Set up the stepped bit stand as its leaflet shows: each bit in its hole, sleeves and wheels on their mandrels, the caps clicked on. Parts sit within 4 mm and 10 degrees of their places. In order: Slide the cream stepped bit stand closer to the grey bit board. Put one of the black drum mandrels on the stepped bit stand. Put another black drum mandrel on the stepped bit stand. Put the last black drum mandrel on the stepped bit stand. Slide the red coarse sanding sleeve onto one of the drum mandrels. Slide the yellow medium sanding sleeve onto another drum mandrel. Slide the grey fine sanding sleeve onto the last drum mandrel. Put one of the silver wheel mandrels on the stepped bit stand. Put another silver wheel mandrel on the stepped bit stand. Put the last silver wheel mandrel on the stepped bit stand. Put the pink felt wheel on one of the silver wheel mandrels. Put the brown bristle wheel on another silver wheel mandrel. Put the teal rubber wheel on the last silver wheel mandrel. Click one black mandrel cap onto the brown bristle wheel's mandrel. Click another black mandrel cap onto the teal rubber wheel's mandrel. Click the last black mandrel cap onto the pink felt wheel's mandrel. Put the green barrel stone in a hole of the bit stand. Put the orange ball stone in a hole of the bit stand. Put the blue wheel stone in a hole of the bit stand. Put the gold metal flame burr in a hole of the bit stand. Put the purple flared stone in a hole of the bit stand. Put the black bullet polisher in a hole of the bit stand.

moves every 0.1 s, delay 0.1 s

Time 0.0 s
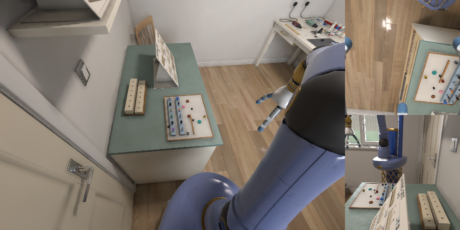C554 R596620333498600500404498526142t500418647i571541647m429541647e547535272

hold
B502503505
B509511517
B517521533
B523530548
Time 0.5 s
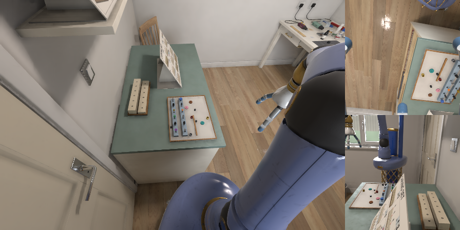C553 R596620333498600500404498526142t500418647i571541647m429541647e546535272

B528536558
B531541564
B532542567
B530540563
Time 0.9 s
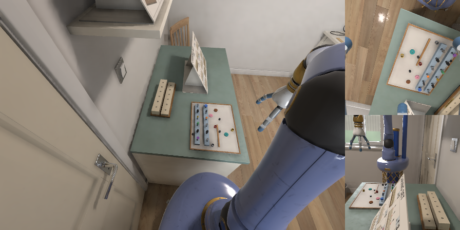C554 R596620332498600499404498526142t500418647i571541647m429541647e547535271

B526535555
B521528544
B514517528
B507508512
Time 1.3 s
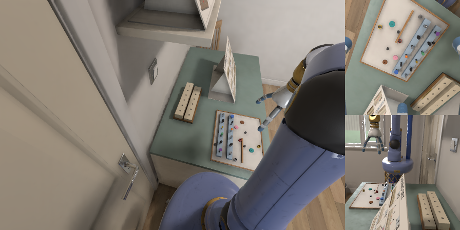C554 R596620332498600499404498526142t500418647i571541647m429541647e547534271

hold
hold
hold
hold
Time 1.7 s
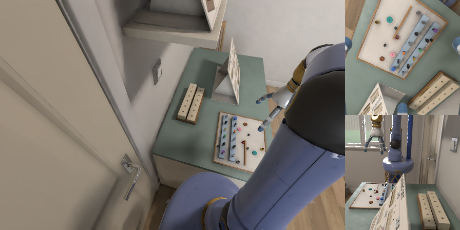C554 R596620333498600499404498526142t500418647i571541647m429541647e547535272

hold
R495502505t500503500i498499500m502499500
R489506512t500508500i493496500m507496500
R481511521501500499500t500512500i490494500m510494500
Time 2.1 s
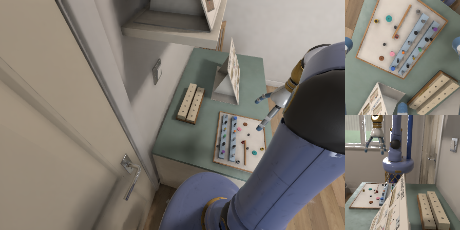C554 R594621335498600499404498526140t500422647i568539647m432539647e546535273

R475514528502501499500t500510500i491495500m509495500
R471517532502501499500t500508500i491495500m509495500
R469519534502500499500t500506500i491495500m509495500
R467519535502500499500t500505500i491495500m509495500
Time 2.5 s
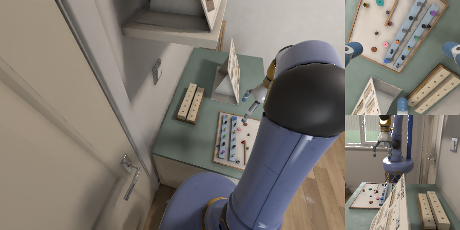C554 R582628349500600501404499527113t500434647i555532647m445532647e542538281

R467518535503501499500t500506500i497498500m503498500
R467519535503501499500t500507500i497498500m503498500e483513522
R467519535502500499500t500503500i500500499m500500499
R466519536503500499500t500503500i489494499m511494499
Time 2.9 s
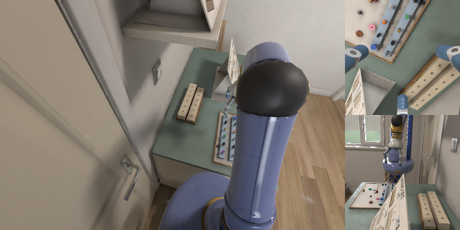C554 R567637365502600504404501528101t500442647i551529647m449529647e535544291

R468519535503500499500t500498500i499500500m501500500
R468520535503501499500t500501499i498499500m502499500
R467520536503501499500t500503499i502501500m498501500
R466519536503500499500t500503500
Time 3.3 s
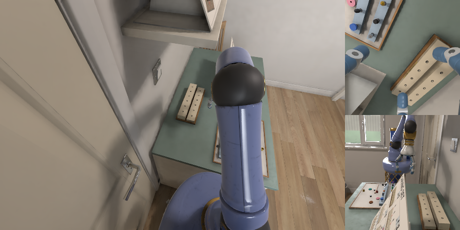C554 R552646380504600507404502529095t500443646i547527647m453527647e529553302

R468519535503500499500e483528522
R468520535503500499500
R468521535502500499500
R468522535503501499500
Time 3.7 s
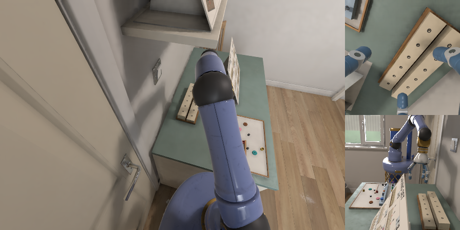C554 R538654396506599509404503529094t500444647i547527647m452527647e522567312

R468523535503501499500
R470524534503500499500
R473527532503500499500
R479527526
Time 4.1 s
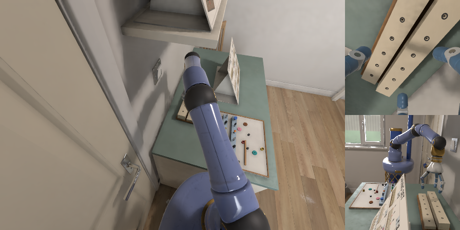C554 R524666411508599512405504530094t500444647i547527647m452527646e520588322

R485525519502500500500
R492520511
R497514505
R500506502
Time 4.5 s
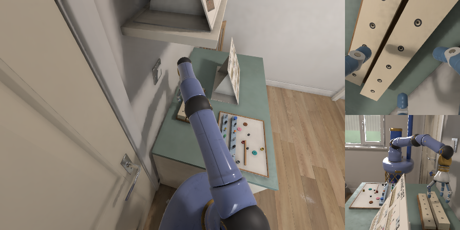C554 R520675416509599513405504530094t500444647i547527647m452527646e522601326

hold
hold
hold
hold
hold
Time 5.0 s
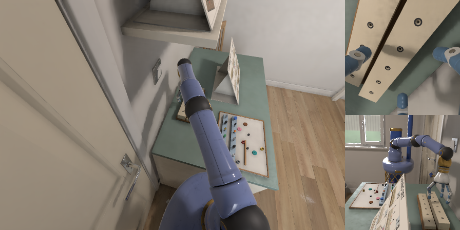C554 R520675416508599513405504530094t500444647i547527647m452527646e522601327

hold
R500499501
hold
hold
hold
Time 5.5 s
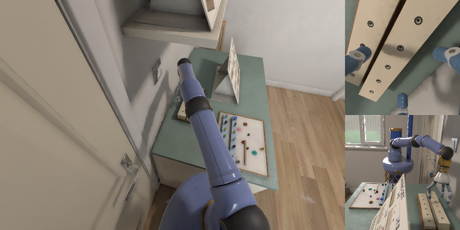C554 R520675417508599514405504530094t500444647i547527647m452527646e522602327

R503505499
R505511499500501500500
R504516499
R501519499
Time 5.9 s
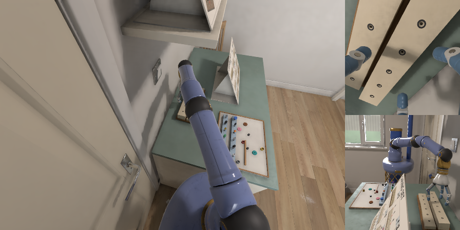C554 R521679416508599513405504531094t500444647i547527647m452527646e522603327

R500516500
R500510501
R500505500
hold
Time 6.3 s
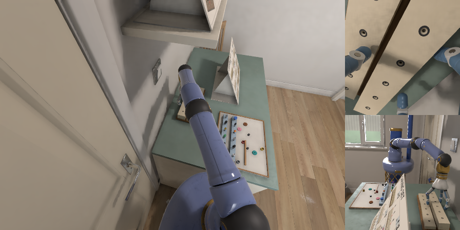C554 R521685416508599513405504531094t500444647i547527647m452527646e522606327

hold
Rt500502500i497498500m503498500
Rt500508500i493496500m507496500
Rt500511500i489494500m511494500
Rt500510500i490494500m510494500
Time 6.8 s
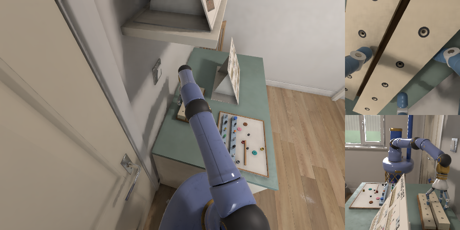C554 R521685416508599513405504531084t500449647i543525647m457525646e522606327

Rt500511500i490494500m510494500
Rt500512500i490494500m510494500
Rt500500499i490494500m499500500
Rt500506498i495495498m505495498
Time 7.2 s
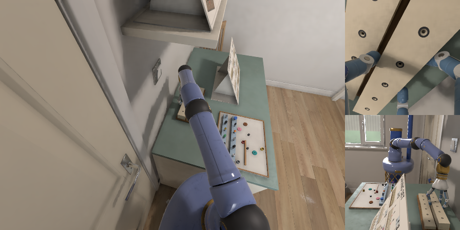C554 R521684416508599513405504531063t500458648i532520647m467520647e522606327

Rt500518495i484487493m519487493
Rt500530490i474481486m531480485
Rt500532489i473480485m528480485
R501499498t500536486i480478487m519479488
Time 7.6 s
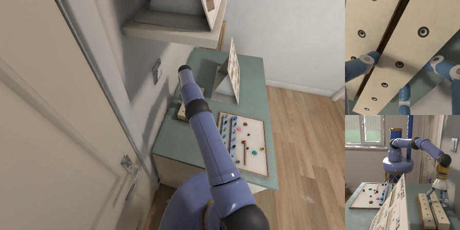C554 R521685416508599513405504531045t500458646i518518643m483518642e522606327

R502498496500501500500t500535488i490478492m508478493
R502498494t500533488i494477493m506477493
R503498492500502500500i494476493m506476493
R504498489500503500500t500533488i495475492m506475492
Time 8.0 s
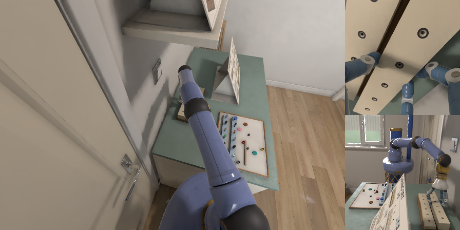C554 R522685415508599514405504531042t500459646i513518642m485518642e521602326

R504497487499503500500i485480488m517480488
R505498485499504500500
R506498483499505500500e489483492
R506497481t500530489i488477488m513476488
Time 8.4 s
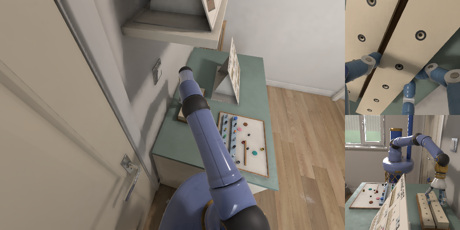C554 R522685412508599514406503535041t500462646i510521641m489522642e517596323

R506497481i489478489m512476489
R506497481499502500500
R506497481
R506497481
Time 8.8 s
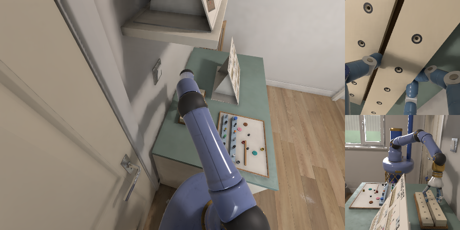C554 R524685406509599514407503536041t500463646i508521641m491523641e515589320

R506497481
R506497481
R506498481
R506498481
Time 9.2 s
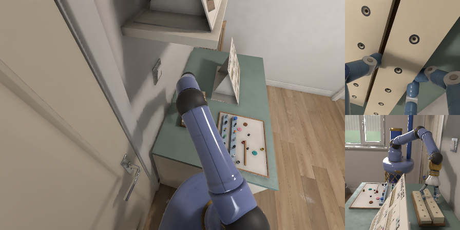C554 R525685400509599514407503536041t500463646i508521641m492523641e513583318

R505497482
R505497483
R505498485
hold
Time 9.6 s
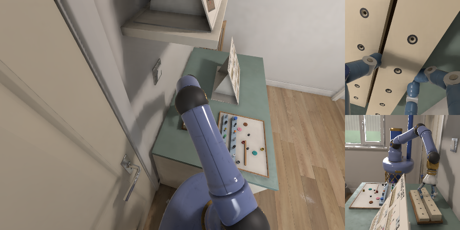C554 R527685395509599514407503536041t500462646i507521641m492524641e513579315

R503498493
hold
hold
R503498492
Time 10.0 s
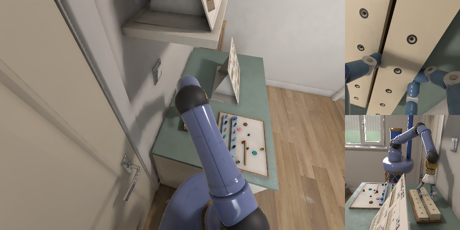C554 R527685394509599514407503536040t500462646i507521640m493523641e513579315

R504497488
R504497485500503500500
R503498482499505500500
R503498480499506500500
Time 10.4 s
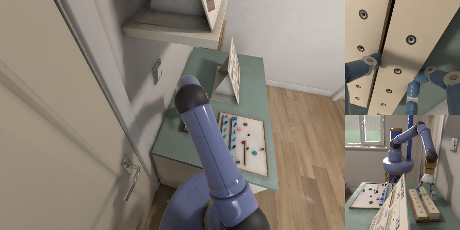C554 R527684391509599514407503537041t500462646i507521640m493524641e512576313

R503498479499506500500
R503498479499506500500
R503498479499507500500
R503498479499507501500e493492491
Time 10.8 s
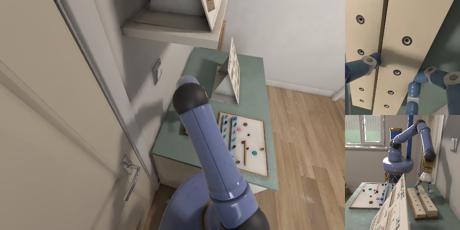C554 R528684385510599513410504543042t500462646i507521640m494525640e511573310

R503498479499507501500e493492491
R503498478499507500500e495492492
R503498478499507500500
R502499478499507500500
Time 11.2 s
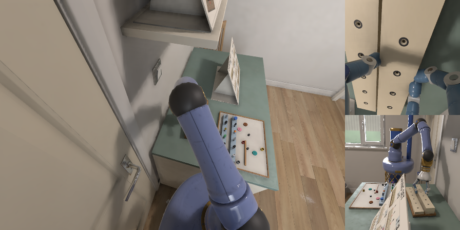C554 R529684379511599513412503548042t500462646i507522640m495526640e509570307

R502499479499508500500
R502499479
R502499478499505501500
R502499478
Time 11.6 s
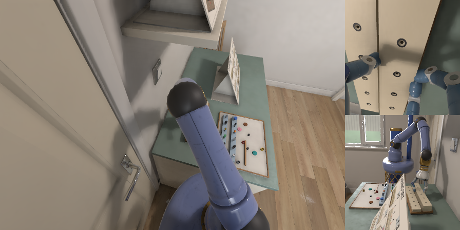C554 R529684373511599513414503552043t500461646i508522641m495526640e508567305

R502499479
R502499480
R502499481
R501499484
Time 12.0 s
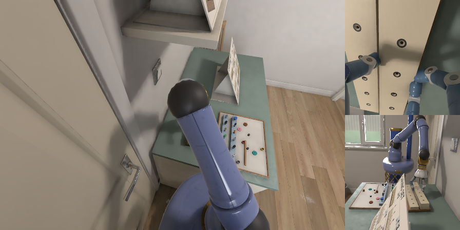C554 R530684368511599513415503552043t500461646i507522640m495526640e508564303

R501499487499502500500
R499499491499496500500
R498499495499490500500t500524492i490485492m507481493
R498499497499493500500t500508498i498495498m503494498
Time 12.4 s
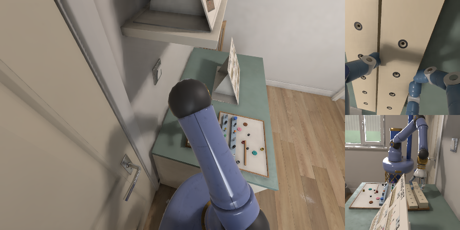C554 R529684366510599513410504544041t500461646i506521640m494524640e510562302

Rt500499500i502501501m500502500
R500499498500500501500t500499500m500502500
R500499499t500499500i503502501m499502500
Rt500499500m498502500
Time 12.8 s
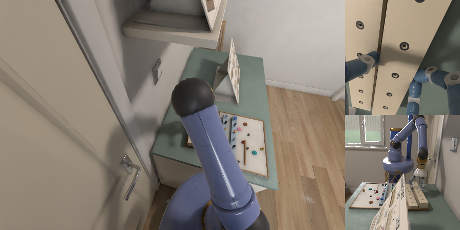C554 R529684366509599513409503542046t500458647i509523641m494527640e510562303

Rt500495500i509502502m491502502
Rt500489500i523504504m477504505
Rt500485499i528506504m471504505
Rt500485500i527505503m470502504
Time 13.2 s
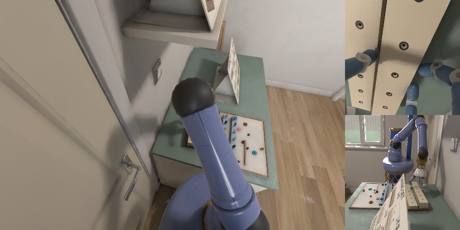C554 R529684366509599513409503542071t500447647i528526645m474530645e510562302

Rt500492500i519502502m475501502
Rt500499500m481500500
Rt500503500i505500500m485497499
Rt500504500
